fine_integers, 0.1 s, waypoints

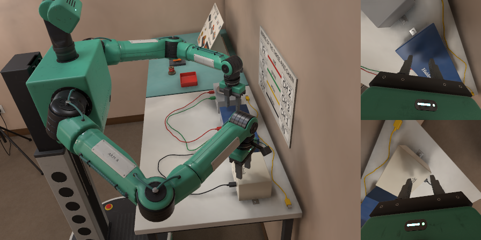R 635 -279 132, 0 0 -100, -64 -77 0, 50. L 669 141 125, 0 0 -100, 72 -70 0, 45. Base. Camera 471 -1113 983, -3 81 -58, 99 -4 -12
63462,-27947,13181,29516,-10647,-54,4978,66913,14067,12506,28931,12228,-89,4472,0,0,0

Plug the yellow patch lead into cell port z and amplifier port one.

65741,-29269,13243,28323,-13613,14,4973,69505,19331,12554,27291,15484,11,4472,21,5,-4
